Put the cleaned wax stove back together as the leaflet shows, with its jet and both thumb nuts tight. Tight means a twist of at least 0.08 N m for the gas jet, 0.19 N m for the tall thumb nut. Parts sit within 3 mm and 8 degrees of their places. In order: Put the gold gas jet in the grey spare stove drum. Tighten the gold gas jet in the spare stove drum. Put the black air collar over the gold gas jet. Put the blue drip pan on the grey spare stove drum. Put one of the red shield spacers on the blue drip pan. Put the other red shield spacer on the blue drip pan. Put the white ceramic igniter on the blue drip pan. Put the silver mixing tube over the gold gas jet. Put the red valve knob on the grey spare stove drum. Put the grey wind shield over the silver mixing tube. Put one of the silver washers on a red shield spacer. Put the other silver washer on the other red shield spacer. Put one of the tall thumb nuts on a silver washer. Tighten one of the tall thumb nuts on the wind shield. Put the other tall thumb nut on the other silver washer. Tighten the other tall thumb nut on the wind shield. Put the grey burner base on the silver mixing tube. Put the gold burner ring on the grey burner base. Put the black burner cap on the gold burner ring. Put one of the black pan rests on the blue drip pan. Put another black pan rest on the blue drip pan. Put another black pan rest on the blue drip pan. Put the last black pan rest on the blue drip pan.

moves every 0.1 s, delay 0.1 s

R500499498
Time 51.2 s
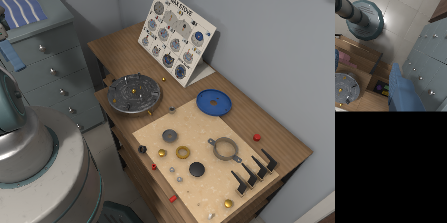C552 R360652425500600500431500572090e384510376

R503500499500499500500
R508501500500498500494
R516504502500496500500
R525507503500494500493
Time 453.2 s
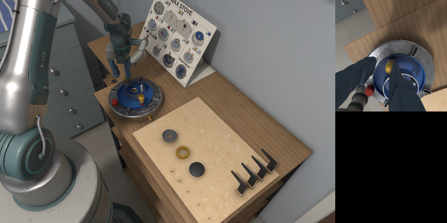C552 R453697450500600499599500489031e434559392

R500495499500498500500
R500495499501490500500
R500496498501480500500
R500498498500467500500
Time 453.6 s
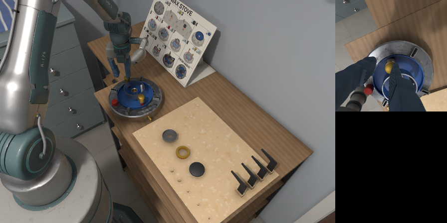C552 R453696450500600500600500500031e434558392

R500498498500456500500
R500498498500450501500
R500498498500448501500
R500499499500448500500
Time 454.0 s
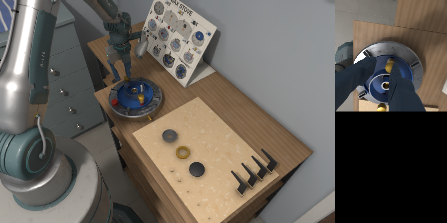C552 R453696449500600499579501561031e434558392

R500499499501447500500
R500499499501447500500
R500498498500447500500
R500498498500447500500
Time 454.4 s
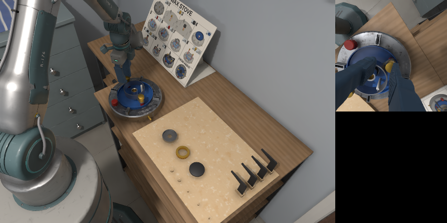C552 R453696449500600500512500599031e434558392

R500498499500447501500
R500499499500447501500
R500499499500447500500
R500499499501448500500
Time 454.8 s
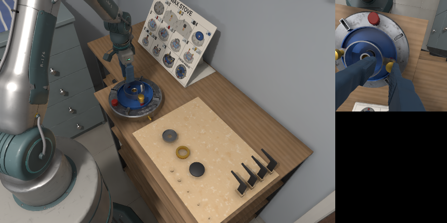C552 R453696450500600499437501578031e434558392

R499498498500448501500
R500498498500447500500
R500499499500447500500
R499499499500447501500
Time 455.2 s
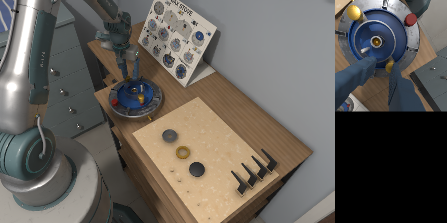C552 R453696449500600500400500510031e434558391

R500499499500447501500
R500498498500447500500
R500499498500447500500
R500499499500447500500
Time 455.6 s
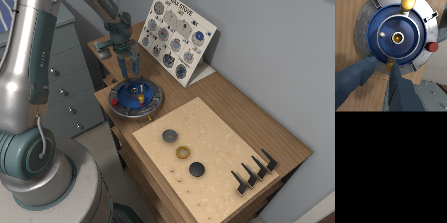C552 R453696449500600499424500436031e434558392

R500499499500447500500
R500499498500447501500
R500498498500447501500
R500498498500447500500
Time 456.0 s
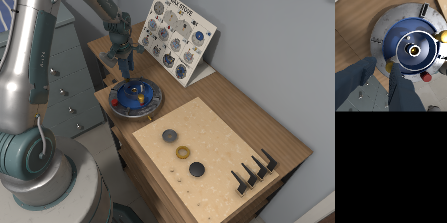C552 R453696449500600499493499400031e434558392

R500498499501448500500
R500499499500449500500
R500499499500453500500
R500499498500462500500
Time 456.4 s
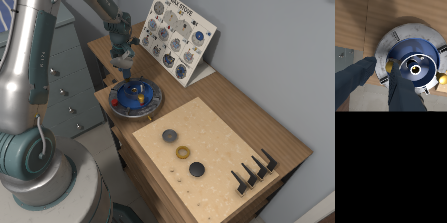C552 R453696449500600499565500424031e434558392

R500499498500473500500
R500498498500485500500
hold
hold
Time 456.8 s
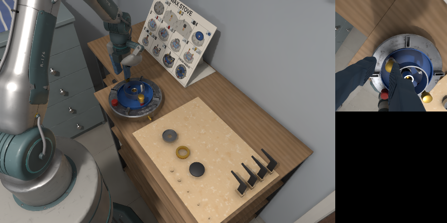C552 R453696449500600499587500450031e434558391

R500499499
R500500499
R500503499
R500505499501502500500
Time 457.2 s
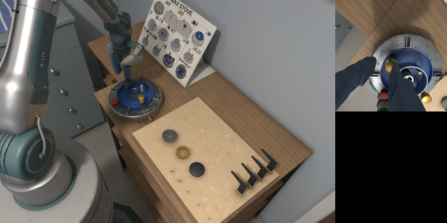C552 R453696449500600499586500450031e434558392

R500504499501510500500
R500502499500521500500
R500502499500534500500
R500502499500544500500
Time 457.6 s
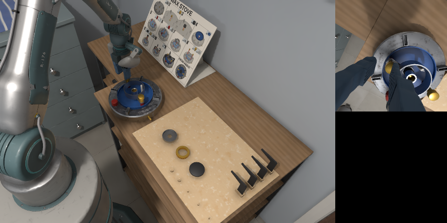C552 R453697449500600500568500427031e434559392

R500503499500550500500
R500503499500552500500
R500503499500553500500
R500503499500554500500
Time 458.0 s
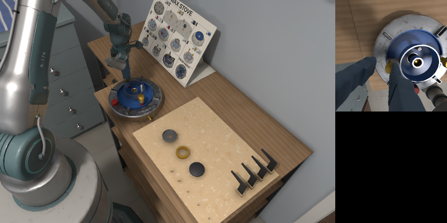C552 R453697449500600499499499400031e434559392

R500503499501554500500
R500503499501554500500
R501503499500554500500
R501503499500553500500
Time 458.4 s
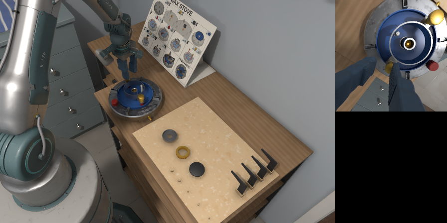C552 R453697449500600499427499431031e434559393

R501503499500553499500
R501503499501554499500
R500503499501554499500
R500503498500554500500
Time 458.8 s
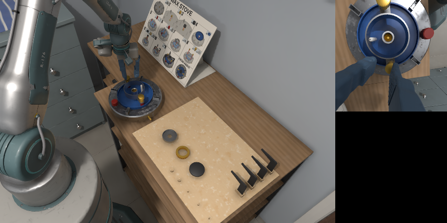C552 R453697450500600500400500504031e434559392

R500503498500554500500
R500503498500554499500
R500503498500553499500
R500503498500553500500
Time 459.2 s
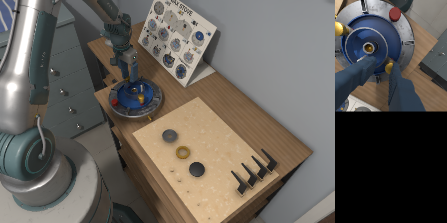C552 R453697450500600500433500574031e434559392

R500502498500554500500
R500502499500554500500
R500502499500554499500
R501502499499554499500
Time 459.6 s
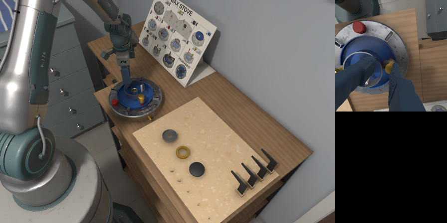C552 R453697450500600500506500600031e434559392

R501502498500553500500
R501502498500553500500
R500502498500554500500
R500502498500554500500
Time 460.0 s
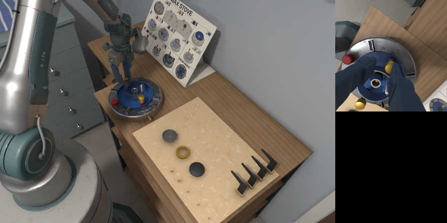C552 R453697450500600500575500566031e434559392

R500502498500552500500
R500502498499548500500
R500502498499539500500
R500502498500528500500
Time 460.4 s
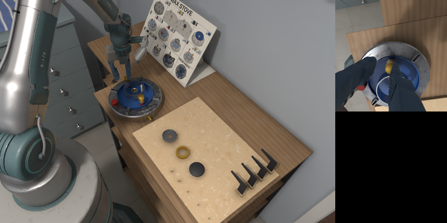C552 R453697450500600499600500502031e434559392

R500502498500515500500
hold
hold
R499498498
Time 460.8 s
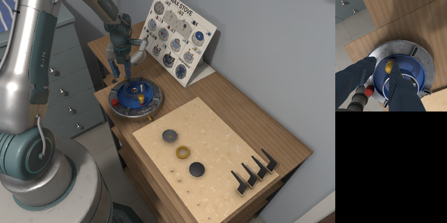C552 R453697450500600500599500489031e434559392

R499495498500499500500
R500494498500490500500
R500496498500479500500
R500498499500467500500
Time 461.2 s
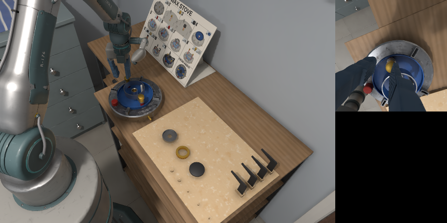C552 R453696449500600499600500505031e434558392

R500499499500457500500
R500499499500451501500
R500499499501448501500
R500499499501447500500
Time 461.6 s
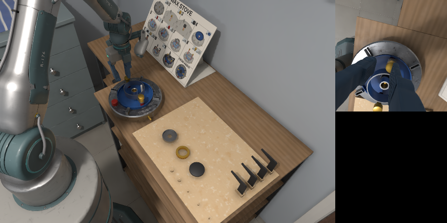C552 R453696450500600499573501568031e434558392

R500498498500447500500
R499498499500447500500
R500499499501447500500
R500499499500447500500
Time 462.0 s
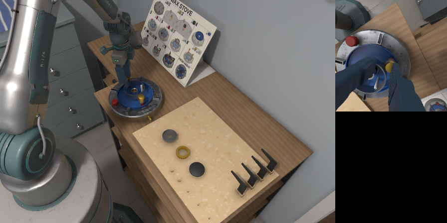C552 R453696450500600500502500600031e434558392

R500498498500447501500
R500499499500447501500
R500499498500447500500
R500499498500447500500
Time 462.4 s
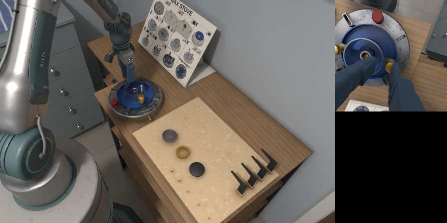C552 R453696449500600499430501571031e434558392

R500498499500447501500
R500499499500447501500
R500499498501447500500
R500499498501447500500
